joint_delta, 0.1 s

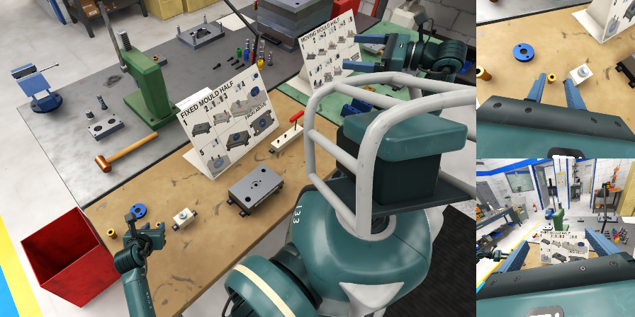R joints 15 64 65 135 -80 89 14, 302 -358 533, 93 34 -16, 36 -93 8, 110. L joints 9 45 -12 106 -112 57 -25, 503 251 88, 56 -51 -65, -67 -74 2, 38. Torso joints 465. Base. Camera -10 322 948, 48 -41 -77, -68 -73 -3

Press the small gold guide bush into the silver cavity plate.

L504496489482486495494500 B500500500
